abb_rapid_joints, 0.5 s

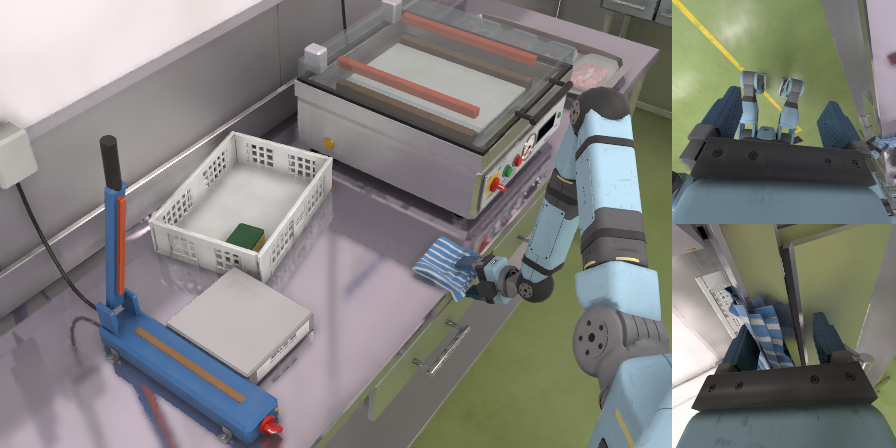R joints 24 119 -109 125 136 63 77, 124 -748 829, 58 -67 -46, -31 35 -89, 66. L joints 89 9 -65 86 87 -115 76, 575 -14 1131, 0 0 -100, 0 -100 0, 94. Torso joints 220. Camera 609 420 2071, -11 -74 -66, -99 15 1
T_ROB_R: MoveAbsJ [24.5,119.1,-109.2,124.8,136.0,62.6,77.3], vmax, fine, tool0;
T_ROB_R: g_MoveTo 66.3;
T_ROB_L: MoveAbsJ [88.8,9.0,-64.6,86.0,86.8,-115.0,75.9], vmax, fine, tool0;
T_ROB_L: g_MoveTo 94.0;
Set_torso [220.3];

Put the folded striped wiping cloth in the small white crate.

T_ROB_R: MoveAbsJ [24.9,121.6,-110.0,125.6,130.3,63.8,79.2], vmax, fine, tool0;
T_ROB_R: g_MoveTo 65.7;
T_ROB_L: MoveAbsJ [88.8,9.0,-64.7,85.9,86.8,-115.0,75.9], vmax, fine, tool0;
